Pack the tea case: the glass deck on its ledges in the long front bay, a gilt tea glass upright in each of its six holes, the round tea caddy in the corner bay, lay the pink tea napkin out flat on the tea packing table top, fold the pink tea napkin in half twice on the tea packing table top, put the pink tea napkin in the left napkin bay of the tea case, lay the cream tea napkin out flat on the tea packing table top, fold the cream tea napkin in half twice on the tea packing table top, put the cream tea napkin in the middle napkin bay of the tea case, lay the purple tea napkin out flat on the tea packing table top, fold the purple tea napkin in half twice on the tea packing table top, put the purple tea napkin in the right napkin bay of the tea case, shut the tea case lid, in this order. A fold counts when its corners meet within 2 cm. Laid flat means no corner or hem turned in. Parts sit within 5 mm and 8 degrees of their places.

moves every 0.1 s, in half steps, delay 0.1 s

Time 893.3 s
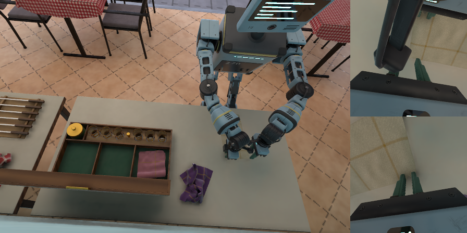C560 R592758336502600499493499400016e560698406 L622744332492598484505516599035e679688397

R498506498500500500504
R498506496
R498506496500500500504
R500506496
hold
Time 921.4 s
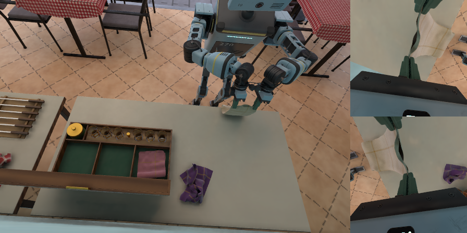C560 R596713386505596471494472404002e538676452 L624712385491596474505526596003e690676443

R498524474 L498524472
R498528474 L498528474
R500528472 L498526472502500500500
R500528474 L500526472
R498526474 L500524476
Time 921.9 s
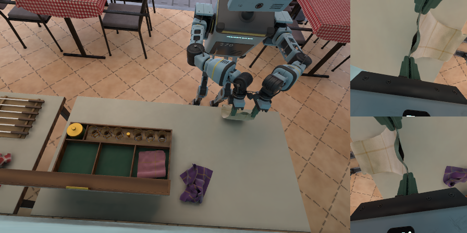C560 R596720379505596472494473404002e544679451 L623719377492596475505525597003e684679442

R498520476502500500500 L498520480
R499512484 L499514486
R499508492 L499510492
R498504496
R498502498
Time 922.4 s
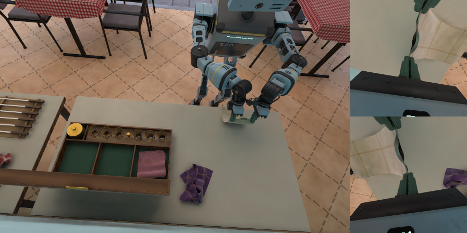C560 R595724374506596473494473404002e547681450 L623724373492596475505525597003e681681442

hold
hold
hold
R500498500498500500500 L500498498
R500496498 L500496498498500500500
R500492496496500500500 L500490496496500500500
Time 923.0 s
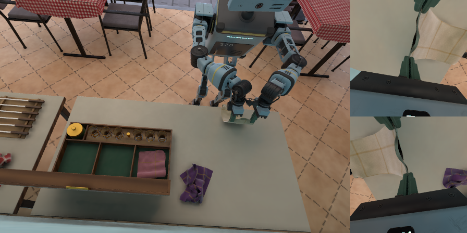C560 R595724374505596472494472404002e547681450 L623723373492596474505526596003e681681442

R501488494494500501500 L499488492494500501500
R499484490492500501500 L499484490492500501500
R499482490490500501500 L499484490490500501500
R499482490490500501500 L501482490490500501500
R499482490490500501500 L501482490490500501500
